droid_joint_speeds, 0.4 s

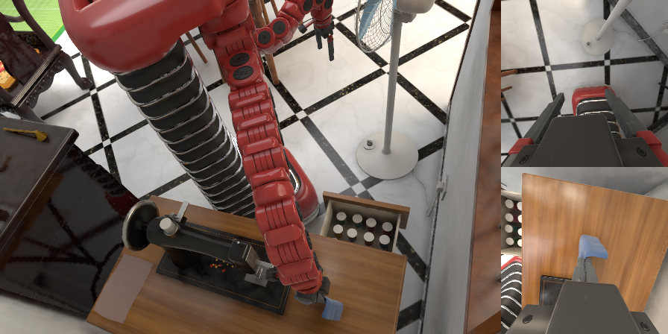R joints 100 33 3 -5 5 -25 -65, -12 -780 855, 7 -7 -100, -66 -75 0, 2. L joints 0 7 -30 27 -67 -39 -17, 499 61 773, 0 0 -100, 0 -100 0, 80. Torso joints 656. Camera -41 -1014 1811, 3 58 -81, 88 -40 -26

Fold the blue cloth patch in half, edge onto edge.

[0.43, 0.01, -0.31, 0.00, 0.08, -0.01, 0.16, 0.94, -0.03, 0.01, -0.01, 0.01, -0.05, -0.02, -0.03, 0.00, -0.020]
